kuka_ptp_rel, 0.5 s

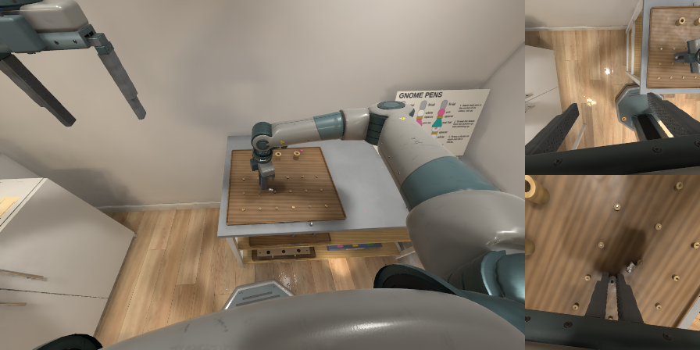R joints 79 28 -99 105 -103 79 -19, 551 -92 844, 0 0 -100, -99 -14 0, 15. L joints 114 47 -80 110 -64 109 -111, 504 251 1249, 0 0 -100, 0 -100 0, 128. Torso joints 739. Base. Camera 130 -13 1457, 61 -11 -79, -18 -98 0

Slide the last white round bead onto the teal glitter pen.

R: PTP_REL {A1 1.10, A2 0.27, A3 0.74, A4 0.75, A5 1.21, A6 1.01, A7 0.13}
R: GRIP(12.2)
